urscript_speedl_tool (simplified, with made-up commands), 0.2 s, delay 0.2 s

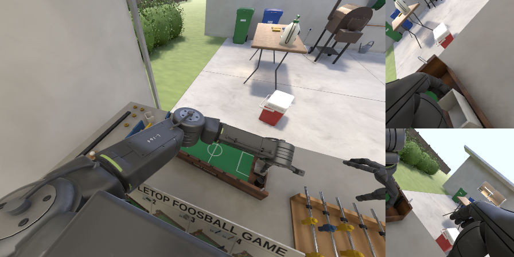R 477 385 139, 1 91 41, 3 -41 91, 81, tips 13 -10 103, 18 89 104, 3 89 105, -11 90 102, -24 88 86. L 309 531 257, -6 99 -13, -48 -14 -86, 53, tips 13 -6 105, 20 -72 106, 5 -72 105, -9 -36 47, -18 -35 43. Base. Camera 582, 0 75 66, 100 0 0

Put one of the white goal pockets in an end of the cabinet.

right: speedl(in_tool([0.000, 0.000, 0.000, 0.00, 0.00, 0.00]), a=5)
right: rq_move(0)
right: set_thumb([0.000, 0.000, 0.000])
right: set_index([0.000, 0.000, 0.000])
right: set_middle([0.000, 0.000, 0.000])
right: set_ring([0.000, 0.000, 0.000])
right: set_little([0.000, 0.000, 0.000])
left: speedl(in_tool([-0.005, 0.011, 0.013, 0.22, 0.00, 0.00]), a=5)
left: rq_move(134)
left: set_thumb([0.000, 0.000, 0.000])
left: set_index([0.005, -0.007, -0.004])
left: set_middle([0.001, -0.006, 0.001])
left: set_ring([0.000, 0.000, 0.000])
left: set_little([0.000, 0.000, 0.000])
set_base([0.000, 0.000, 0.00])
